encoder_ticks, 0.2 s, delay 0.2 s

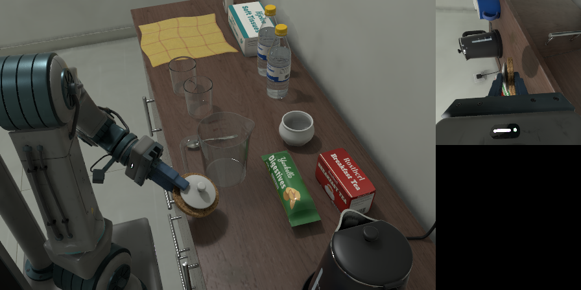R joints -47 1 33 145 -49 89 62, 253 123 917, 65 -65 -39, -28 28 -92, 24. Torso joints 341. Camera 198 -484 1621, 16 70 -70, 96 -26 -4
1512,2056,2423,3695,1488,3060,2757,24,341

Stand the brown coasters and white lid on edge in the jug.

1555,1899,2345,3630,1551,2986,2508,18,341
